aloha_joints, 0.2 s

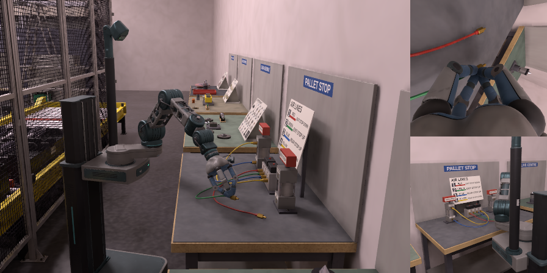R joints -28 68 38 86 -1 12 42, 691 -320 101, 54 -43 -72, -1 -86 51, 5, tips 0 -15 157, 8 0 156, 0 10 158, -10 0 158. Torso joints 578. Base. Camera 891 -1670 670, -21 95 -24, 97 22 1
[-0.494, 1.188, 0.670, 1.503, -0.011, 0.204, 0.730, 0.03, 0.000, -0.015, 0.157, 0.008, 0.000, 0.156, 0.000, 0.010, 0.158, -0.010, 0.000, 0.158, 0.578, 0.000, 0.000, 0.000]

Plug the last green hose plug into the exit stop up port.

[-0.487, 1.196, 0.694, 1.454, -0.150, 0.254, 0.632, 0.00, 0.000, 0.008, 0.142, -0.024, 0.000, 0.132, 0.000, -0.026, 0.130, 0.026, 0.000, 0.129, 0.579, 0.000, 0.000, 0.000]
